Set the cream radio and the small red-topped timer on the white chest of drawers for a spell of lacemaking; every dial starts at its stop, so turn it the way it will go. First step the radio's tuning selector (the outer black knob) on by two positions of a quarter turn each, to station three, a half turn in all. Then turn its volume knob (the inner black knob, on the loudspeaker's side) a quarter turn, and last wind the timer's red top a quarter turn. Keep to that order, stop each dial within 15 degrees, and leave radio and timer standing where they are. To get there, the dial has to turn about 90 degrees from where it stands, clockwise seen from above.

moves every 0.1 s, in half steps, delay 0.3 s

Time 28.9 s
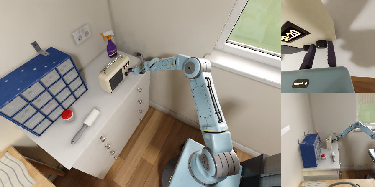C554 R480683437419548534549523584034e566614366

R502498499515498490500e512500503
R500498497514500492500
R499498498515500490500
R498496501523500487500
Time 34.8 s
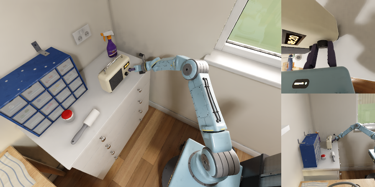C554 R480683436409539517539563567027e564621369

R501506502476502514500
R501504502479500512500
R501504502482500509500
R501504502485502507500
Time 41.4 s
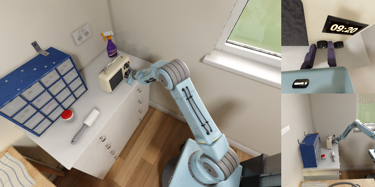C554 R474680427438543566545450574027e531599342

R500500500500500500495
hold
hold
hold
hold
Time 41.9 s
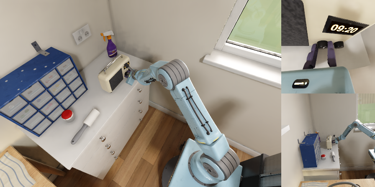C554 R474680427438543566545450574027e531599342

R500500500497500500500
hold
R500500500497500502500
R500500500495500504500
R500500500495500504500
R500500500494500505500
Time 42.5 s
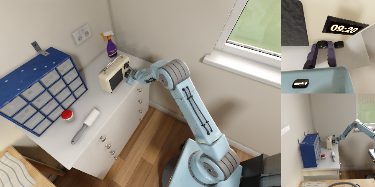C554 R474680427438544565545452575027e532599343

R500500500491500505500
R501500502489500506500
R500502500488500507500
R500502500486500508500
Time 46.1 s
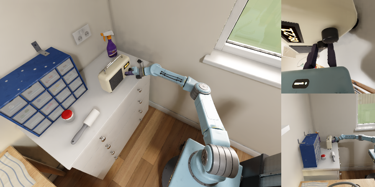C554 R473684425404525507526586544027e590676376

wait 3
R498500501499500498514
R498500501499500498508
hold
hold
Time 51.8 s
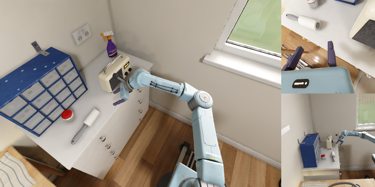C554 R459667369418557491490501599072e575654345

R441502481
R438502480
R435500483
R434500481
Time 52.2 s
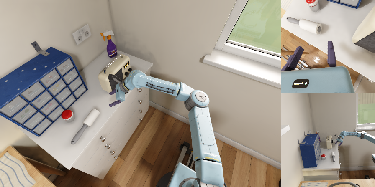C554 R450667366418557491489501599072e567652345

R433504480e438500499
R435506480
R437506482
R438508480
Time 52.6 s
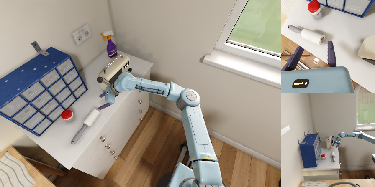C554 R436667362419557491489501599072e553651345

R441512483
R443514487
R444514488
R447514488
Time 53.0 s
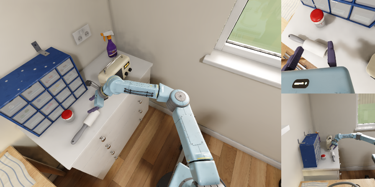C554 R422669357419557491489501599072e541651343

R454516491503498500500
R458518492
R463518492500500500500
R468516492
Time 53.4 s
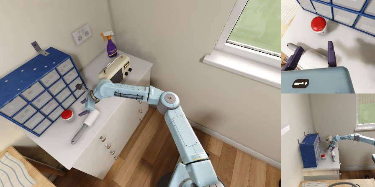C554 R410672355419557491489501599072e529652341

R472516494
R478514497
R482512499
R490506500
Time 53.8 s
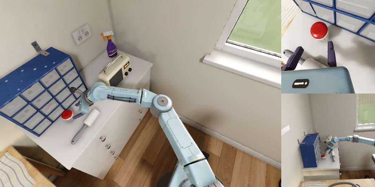C554 R402676353419557491489500599072e522655338

R496502498
hold
hold
hold
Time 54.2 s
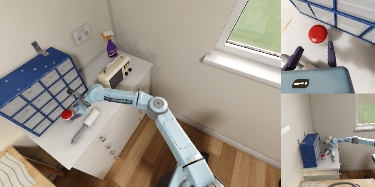C554 R399678353419557491489500599072e519656337

R496502501
R491504502
R487504503
R485502504
R483504504
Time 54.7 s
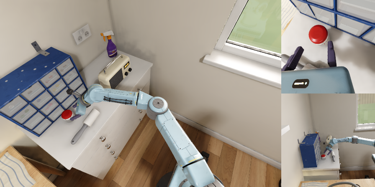C554 R398678352419557491489500599072e518656336

R481506505
R483506504
R482504499
R482504499
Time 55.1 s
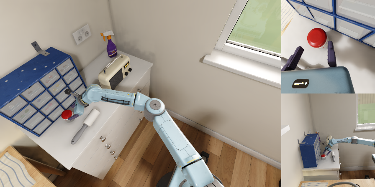C554 R395679353419557491489500599072e513657334

R483504498
R485504497
R486504498
R486504498
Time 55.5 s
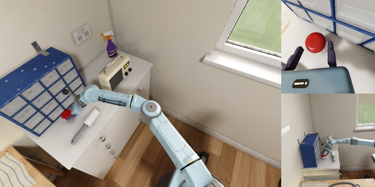C554 R391680353419557490489500599072e509658331

R490504500
R493502501
hold
hold
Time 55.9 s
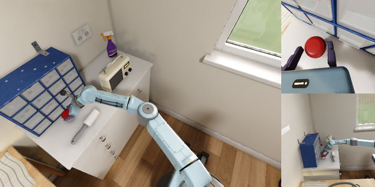C554 R388681353419557491489500599072e505658329

hold
hold
R502502499
R502506496
R501508494
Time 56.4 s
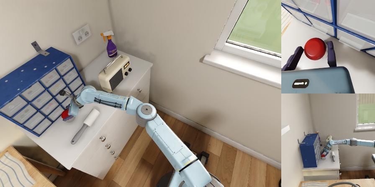C554 R387681353419557491489500599072e505658329

R501510494
R501510494
R502508496500500500496
R501504494
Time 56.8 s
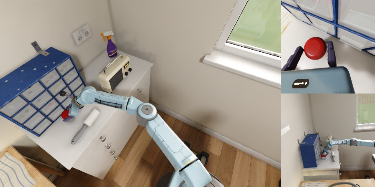C554 R387682352419557491489500599072e506659330

R500502497
hold
R500502500500500500489
hold
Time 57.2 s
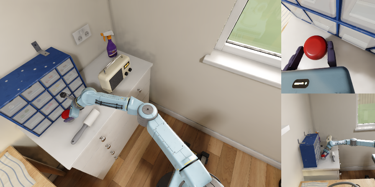C554 R387684351419557491489500599068e506660330

R500500500
hold
R500500500500500500494
hold
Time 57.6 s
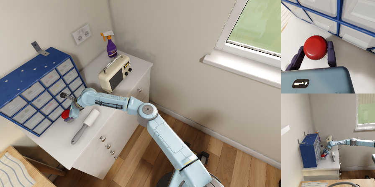C554 R387684351419557491489500599061e506660330

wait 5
R500504500
R500506500
R500508500500502500500
R501508502500506500500
R503508500502510499500
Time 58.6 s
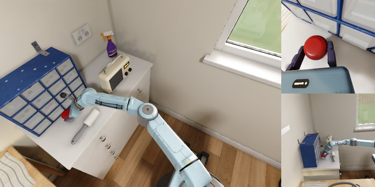C554 R387684351418557491489500599061e506660330

R503506500502512499500
R503506500500512497500
R503508500500514497500
R506506501502516499500
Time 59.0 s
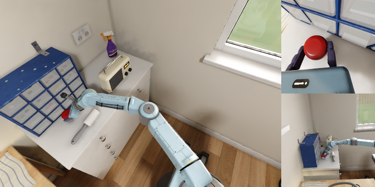C554 R388684351418557496496500600061e509658331

R506506501502514499500
R503508500500510497500
R503506500500506497500
hold
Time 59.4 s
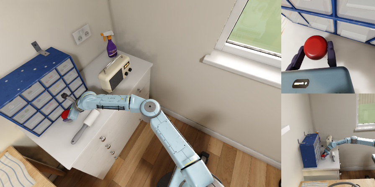C554 R389684351418557505507500600061e511653332

hold
R500508500
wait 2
R500506500502502499500
R503506500502508499500
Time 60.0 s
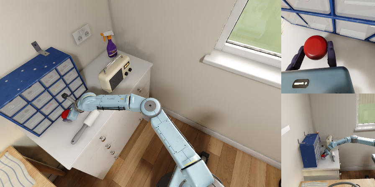C554 R389684351418557508509500600061e511651332

R503506500500512497500
R504506499500514497500
R507508499500520497500
R507508499499524498500
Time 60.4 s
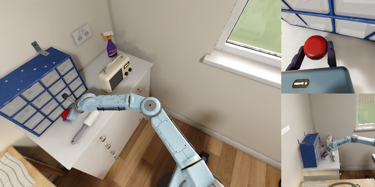C554 R389684351419557512515500599061e511648332

R507506499500526497500
R509506498500528497500
R509508498500528500500
R508508497500530500500
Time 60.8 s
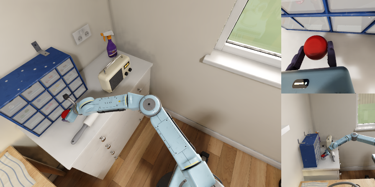C554 R391684351422557526531500595061e510639330

R508506497500530497500
R506506495500530497500
R506506495499528498500
R506506495499528498500
